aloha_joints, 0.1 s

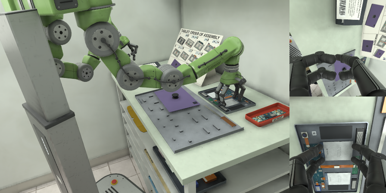R joints 26 25 35 49 125 141 -55, 562 -437 25, 0 0 -100, -90 43 0, 66, tips 19 -41 146, 18 41 147, -18 41 147, -18 -41 147. L joints 4 -26 78 89 131 163 -94, 471 131 179, 35 -34 -87, 75 -45 48, 0, tips 0 0 147, 18 -11 108, -18 -11 108, -18 11 109. Torso joints 668. Base. Camera -306 -848 540, 58 68 -45, 72 -68 -12
[0.068, -0.461, 1.358, 1.553, 2.295, 2.838, -1.638, 0.00, 0.000, 0.000, 0.147, 0.018, -0.011, 0.108, -0.018, -0.011, 0.108, -0.018, 0.011, 0.109, 0.461, 0.441, 0.608, 0.864, 2.187, 2.460, -0.968, 0.52, 0.019, -0.041, 0.146, 0.018, 0.041, 0.147, -0.018, 0.041, 0.147, -0.018, -0.041, 0.147, 0.668, 0.000, 0.000, 0.000]

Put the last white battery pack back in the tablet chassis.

[0.068, -0.460, 1.357, 1.553, 2.295, 2.837, -1.638, 0.00, 0.000, 0.000, 0.147, 0.018, -0.012, 0.108, -0.018, -0.011, 0.108, -0.018, 0.011, 0.109, 0.460, 0.443, 0.622, 0.855, 2.173, 2.477, -0.981, 0.53, 0.019, -0.041, 0.146, 0.018, 0.041, 0.147, -0.018, 0.041, 0.147, -0.018, -0.039, 0.147, 0.668, 0.000, 0.000, 0.000]
